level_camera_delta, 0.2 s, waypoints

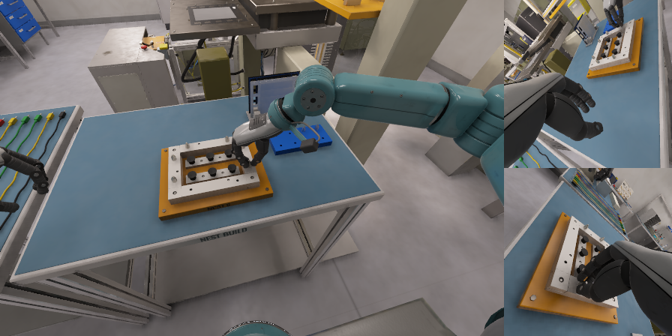R -7 379 340, -4 100 5, -99 -5 10, 3, tips 15 36 124, 24 54 125, 6 55 126. L -397 308 196, 2 100 3, -52 4 -85, 29, tips 15 -25 124, 23 -69 125, 6 -69 126. Base. Head -14 50. Camera 445, 0 76 64, 100 0 0

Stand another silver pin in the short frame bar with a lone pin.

R501506500500500500497t498507498i499498499m500494497 L500500500500500500501t500500500i500500500m500500500 B500500500
